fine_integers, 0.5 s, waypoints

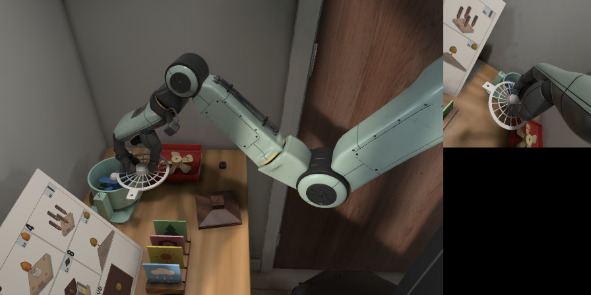R 679 -144 893, 0 1 -100, 99 -10 0, 23, tips 20 34 149, 31 77 150, 8 76 149, -13 51 69. Base. Camera 468 411 1426, 3 -76 -65, -100 -4 0
67877,-14380,89328,-23290,-20990,-14,2335,2005,3382,14856,3098,7684,15045,800,7571,14937,-1337,5094,6888,0,0,0

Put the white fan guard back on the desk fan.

72365,-15277,89457,-23483,-20876,3,832,2113,4005,14714,3017,7194,14929,797,7388,14868,-1338,5097,6880,-3,2,4
